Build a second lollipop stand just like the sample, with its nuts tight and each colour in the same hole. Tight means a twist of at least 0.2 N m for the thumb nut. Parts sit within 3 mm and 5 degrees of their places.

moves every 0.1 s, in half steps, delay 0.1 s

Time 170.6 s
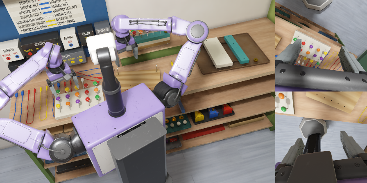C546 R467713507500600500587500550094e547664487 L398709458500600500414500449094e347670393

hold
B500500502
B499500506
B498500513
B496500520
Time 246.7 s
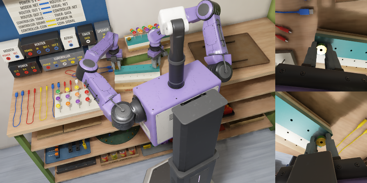C546 R504768556500600500581500558024e565664528 L443768556500600500598500478024e422697476

R501500498501636498500 L499502502500636500500
R501500498500636500500e447472456 L499502502500636500500
R501500498500636500500 L500502500500636500500
R501500498500634500500 L500502500500636500500
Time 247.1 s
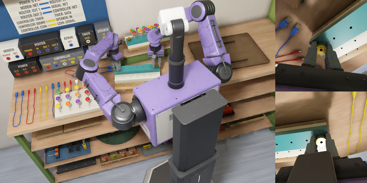C546 R504768556500600500597500474024e556659520 L443768556500600500545500411024e422697476

R501500498498634499500e447486456 L500502500500636500500
R501500498499634497500 L500502500500636500500
R501500498499636497500 L500502500500636500500
R500500500501636498500e447498456 L500502500500636500500
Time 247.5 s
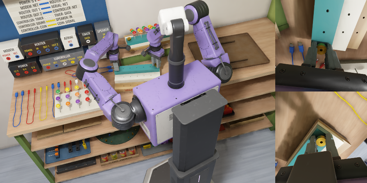C546 R504768556500600499550499414024e547656512 L442768556500600500469500405024e422696476

R500500500501636498500 L500502500500636500500
R500500500501632498500 L500500500500632500500
R500500500501612498500 L500500500500614500500
R500500500500588500500 L500500500500590500500
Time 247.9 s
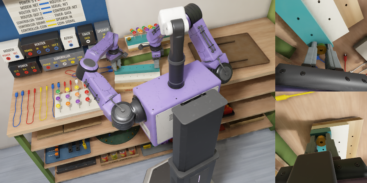C546 R503768556500600499481499402024e539657506 L442768556500600500414500449024e422696477

R500500500500554500500 L500500500500556500500
R500500500500528500500
hold
hold
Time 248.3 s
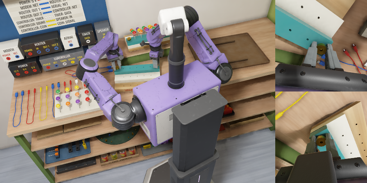C546 R503768556500600499464499407024e537657503 L442768556500600500406500465024e422696477

hold
hold
R500500500500478500515 L500500500500478500514
R500500500500452500513 L500500500500454500500
R500500500500416500500 L500500500500418500500
